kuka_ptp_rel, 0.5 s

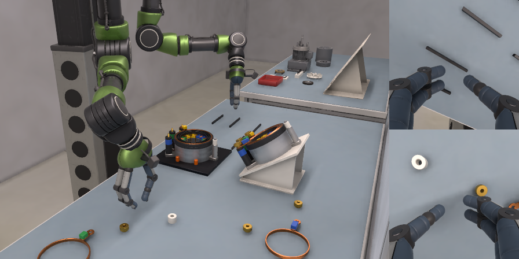R joints 68 -17 102 30 -103 50, 223 -431 858, 5 -13 -99, -47 -88 9, 26, tips 0 -22 146, 12 21 147, -12 22 147. L joints 22 -14 105 40 -96 83, 362 258 892, 0 0 -100, 22 -98 0, 26, tips 0 22 146, 12 -21 147, -12 -21 147. Torso joints 782. Base. Camera 548 -1153 1365, -22 90 -38, 97 24 0

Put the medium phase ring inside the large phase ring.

R: PTP_REL {A1 13.73, A2 3.19, A3 -2.36, A4 6.42, A5 10.68, A6 22.84}
R: GRIP(26.3)
L: GRIP(25.7)
